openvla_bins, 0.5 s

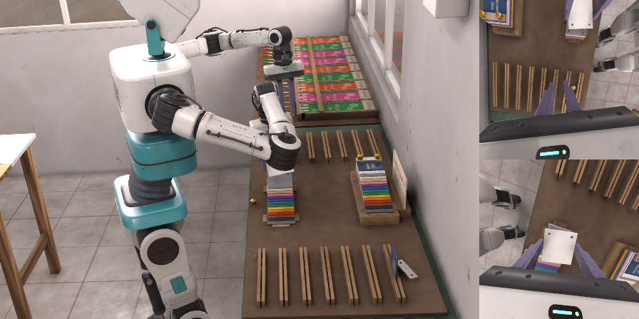R 125 14 1972, 18 83 53, 97 -23 3, 79. L 167 -168 2123, 12 94 32, -97 18 -15, 22. Base. Camera 1039, -7 -89 -46

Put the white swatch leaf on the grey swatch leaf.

128 146 113 117 148 163 138 129 129 137 156 190 107 152 128 128 128
